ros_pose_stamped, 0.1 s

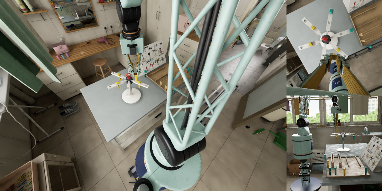R 501 -135 1206, 0 -3 -100, -55 -84 2, 19. Base. Camera 38 163 1643, 48 -38 -79, -62 -78 0
pose: {position: {x: 0.5005, y: -0.1352, z: 1.2060}, orientation: {x: 0.958, y: -0.286, z: 0.007, w: 0.015}}
gripper: {position: 0.0186}
base: {forward: 0.0000, left: 0.0000, turn_left: 0.000}

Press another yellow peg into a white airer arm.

pose: {position: {x: 0.5114, y: -0.0872, z: 1.2003}, orientation: {x: 0.954, y: -0.300, z: 0.004, w: -0.002}}
gripper: {position: 0.0000}
base: {forward: 0.0000, left: 0.0001, turn_left: 0.000}
